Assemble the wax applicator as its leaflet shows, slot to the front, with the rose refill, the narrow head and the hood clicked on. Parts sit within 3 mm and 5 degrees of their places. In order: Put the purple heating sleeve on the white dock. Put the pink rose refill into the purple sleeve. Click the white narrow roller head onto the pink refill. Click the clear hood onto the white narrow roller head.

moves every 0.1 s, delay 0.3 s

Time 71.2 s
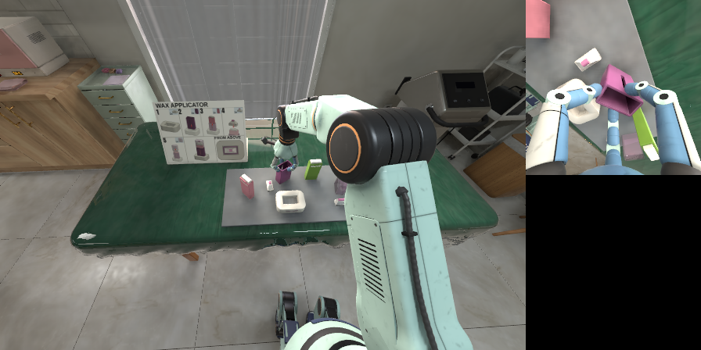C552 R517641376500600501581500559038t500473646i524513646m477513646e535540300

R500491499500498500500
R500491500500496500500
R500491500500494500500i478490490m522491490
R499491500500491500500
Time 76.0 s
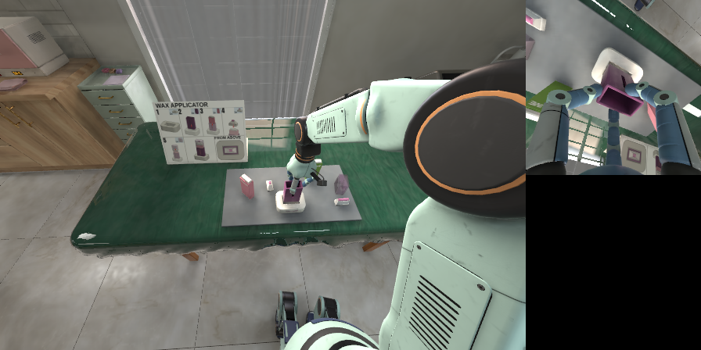C552 R527632346500600500400500494038t500474646i524514646m477514646e542518278

R500500499501500501500
R501502498
R501502498500500501500
R501502499500500502500
R501502500
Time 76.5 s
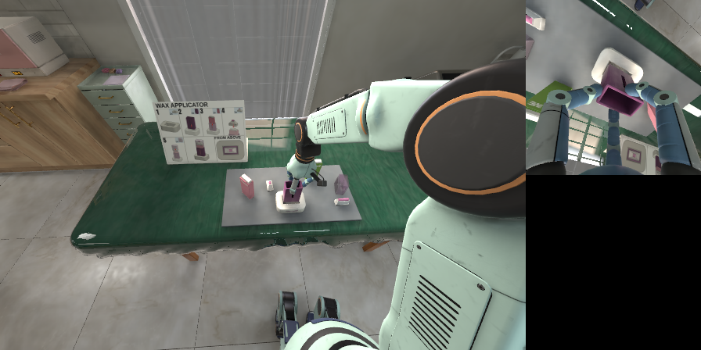C552 R527633346499600501400499494038t500474646i524514646m477514646e542518278

R501502500
R500503500
R500504499
R500505499
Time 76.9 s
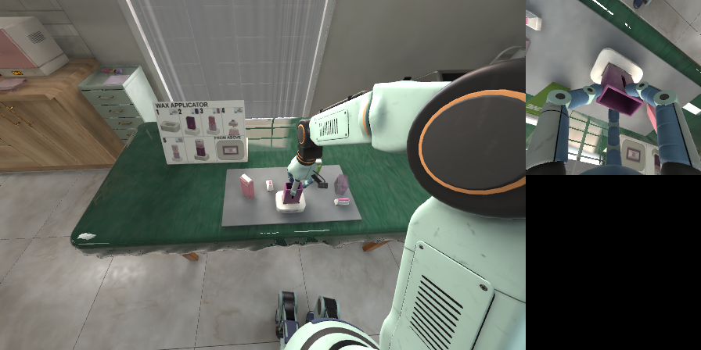C552 R527634346498600501400498494038t500474646i524514646m477514646e543518278

R500505500t500512495i477491489m524492489
R500505501
R500505500
R500504500
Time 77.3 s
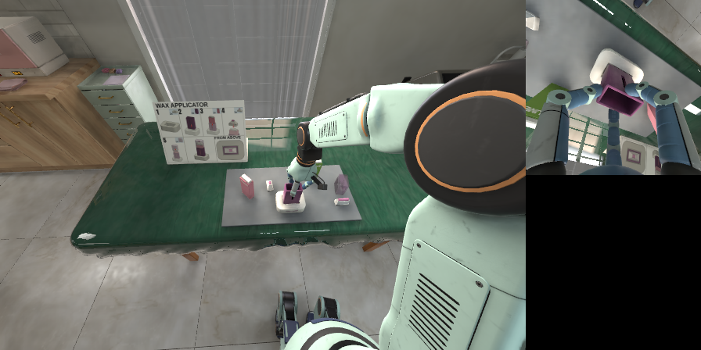C552 R527636345498600501400498494038t500474646i524514646m477514646e543519279

R500504500
R500504500
R500503499
R500502499
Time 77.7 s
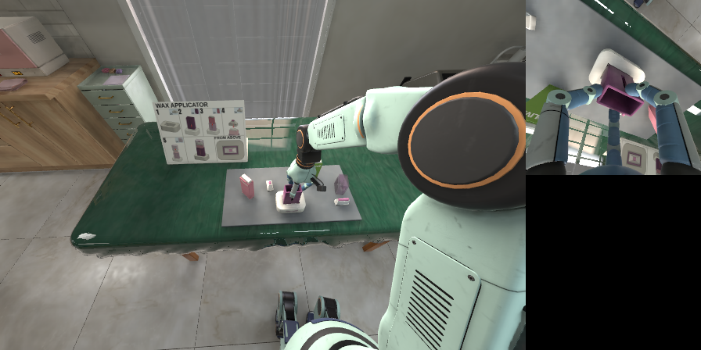C552 R527638346498600501400498494038t500474646i524515646m477515646e542520280

R499502500
hold
hold
hold
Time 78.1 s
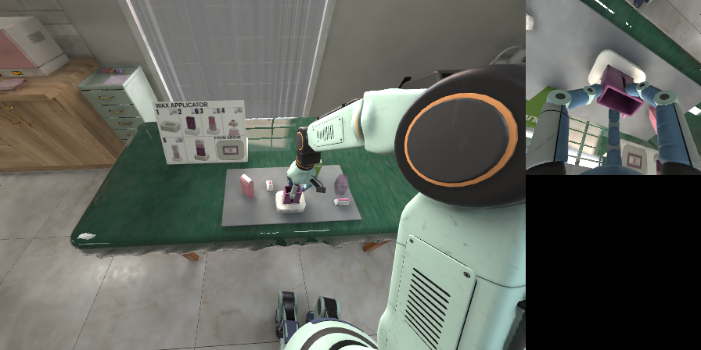C552 R527640345498600501400498494038t500474646i524515646m477515646e542520281

R500500500
R501502500
R501502500
R500502500
R500502500
